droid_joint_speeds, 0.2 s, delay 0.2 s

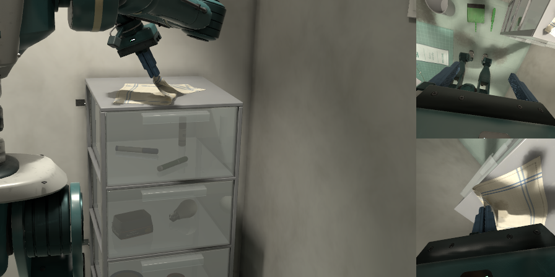R joints 63 54 -63 90 -131 107 -121, 500 -421 296, 3 -47 -88, 53 76 -38, 2. L joints 117 5 -93 96 -64 87 -90, 347 -65 467, 0 0 -100, 0 -100 0, 110. Torso joints 434. Camera -919 -105 564, 91 -30 -29, -31 -95 4

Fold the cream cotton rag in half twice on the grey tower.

[0.35, -0.46, -0.65, -0.58, -0.01, 0.23, 0.02, 0.96, 0.01, -0.02, 0.01, 0.00, 0.00, 0.00, 0.02, 0.00, 0.000]
